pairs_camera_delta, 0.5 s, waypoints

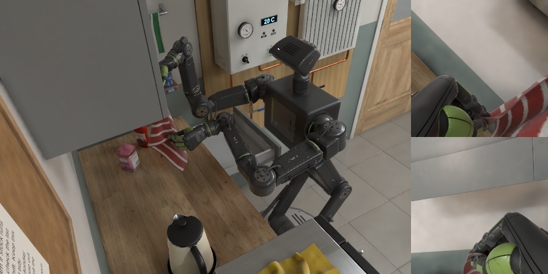R -179 -176 1196, 5 96 -28, -96 -4 -29, 0, tips 14 42 124, 21 50 126, 4 49 127, -12 47 122, -28 49 109. L -136 1 1281, -90 4 43, 32 -62 72, 0, tips 15 -42 124, 22 -50 126, 4 -46 125, -13 -47 122, -28 -49 110. Base. Camera 2002, -9 -78 -62

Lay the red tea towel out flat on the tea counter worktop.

R: position x=-6 y=+6 z=+0 rotation rx=+0.5 ry=-1.6 rz=+0.8 grip=+1 thumb thumb_x=+4 thumb_y=+20 thumb_z=-8 index index_x=-1 index_y=-13 index_z=-5 middle middle_x=+1 middle_y=-7 middle_z=-4 ring ring_x=+0 ring_y=+0 ring_z=+0 little little_x=+0 little_y=+1 little_z=+0 | L: position x=-2 y=+9 z=-14 rotation rx=-3.9 ry=+1.9 rz=-0.8 thumb thumb_x=+5 thumb_y=-34 thumb_z=-19 index index_x=-4 index_y=+21 index_z=-11 middle middle_x=+1 middle_y=+9 middle_z=-6 ring ring_x=+0 ring_y=+0 ring_z=+0 little little_x=+0 little_y=-1 little_z=+0
